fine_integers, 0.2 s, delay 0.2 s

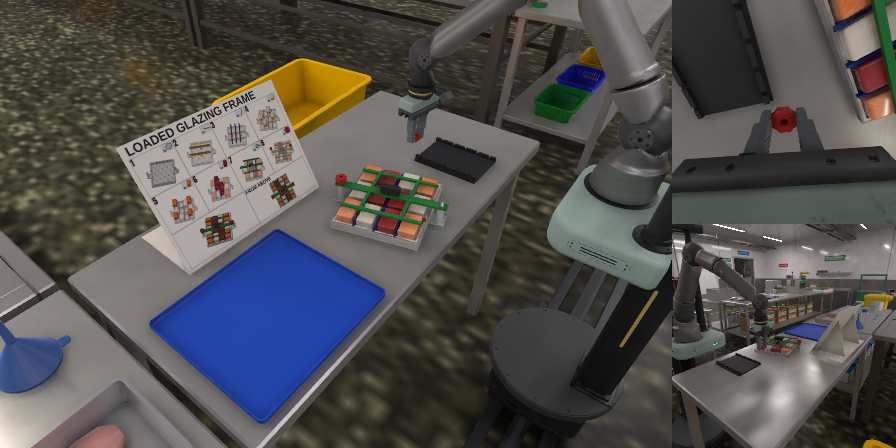R 542 136 94, 0 0 -100, 14 99 0, 27. Base. Camera -4 1151 749, 48 -59 -65, -78 -63 -1
54245,13627,9417,2141,31318,48,2732,0,0,0

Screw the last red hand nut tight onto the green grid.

50439,16839,9892,-2551,31340,-4,2459,0,-4,0
